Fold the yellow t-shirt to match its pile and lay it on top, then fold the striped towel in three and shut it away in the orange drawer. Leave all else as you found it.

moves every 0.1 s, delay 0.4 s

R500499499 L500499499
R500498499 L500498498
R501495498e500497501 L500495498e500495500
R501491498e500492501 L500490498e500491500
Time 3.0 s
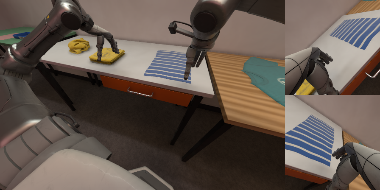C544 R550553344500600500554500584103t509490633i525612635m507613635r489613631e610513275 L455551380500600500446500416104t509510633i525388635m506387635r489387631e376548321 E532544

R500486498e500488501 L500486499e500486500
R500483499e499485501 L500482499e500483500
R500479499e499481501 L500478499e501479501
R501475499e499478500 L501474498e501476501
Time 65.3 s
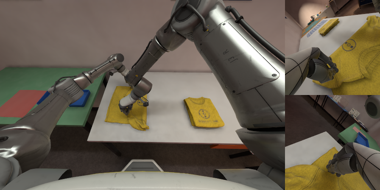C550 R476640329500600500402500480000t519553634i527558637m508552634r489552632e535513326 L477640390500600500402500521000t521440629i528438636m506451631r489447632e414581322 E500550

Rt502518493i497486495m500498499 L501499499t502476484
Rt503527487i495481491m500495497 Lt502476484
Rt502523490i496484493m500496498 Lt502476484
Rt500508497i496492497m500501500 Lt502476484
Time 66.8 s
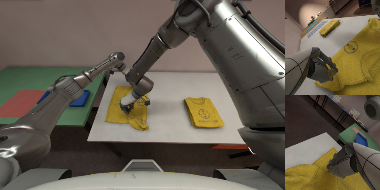C550 R477638329500600500402500480000t519551633i526558636m506551634r489555631e537510325 L479637390500600500402500521000t521440629i527437637m505454630r489445632e414580322 E500550

Rt502524487i495479491m499496498 Lt502476484
Rt502520490i494482492m499497498 Lt502476484
Rt502523488i494478491m500498499 Lt502476484
Rt502522488i495478490 Lt502476484
Rt501518491i494482492m500499500 Lt502476484
Rt501512494i493487494m500501500 Lt502476484
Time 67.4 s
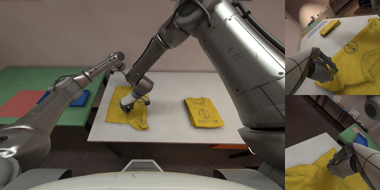C550 R477638329500600500402500480000t519554632i525560637m506548632r489555631e537510325 L479637390500600500402500521000t521440629i527437637m505454630r489445632e414580322 E500550

Rt501514494i493487495m500499500 Lt502476484
Rt501517491i494482492m500498499 Lt502476484
Rt502519490i494480492 Lt502476484
Rt500509496i495486495m500501500 Lt502476484
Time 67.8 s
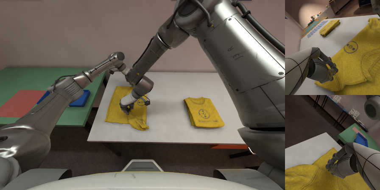C550 R477638329500600500402500480000t519554632i528557636m506549632r489555631e537510325 L479637390500600500402500521000t521440629i527437637m505454630r489445632e414580322 E500550

Rt501512494i495485494m501500500 Lt502476484
Rt501511495 Lt502476484
Rt501512494 Lt502476484
Rt501512495 Lt502476484
Rt501512495i496485494m499500500 Lt502476484
Rt501513494 Lt502476484
Rt500510496i496486495m500501501 Lt502476484
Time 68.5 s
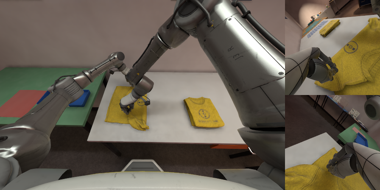C550 R477638329500600500402500480000t519553632i527559637m506549633r489555631e537510325 L479637390500600500402500521000t521440629i527437637m505454630r489445632e414580322 E500550

Rt501512495i495485494m500501500 Lt502476484
Rt501511495m501500500 Lt502476484
Rt500508496i496487495m500501500 Lt502476484
Rt500511495i497485494 Lt502476484
Rt501511495m499500500 Lt502476484
Rt502519491i495481492m500498499 Lt502476484
Rt502520490 Lt502476484
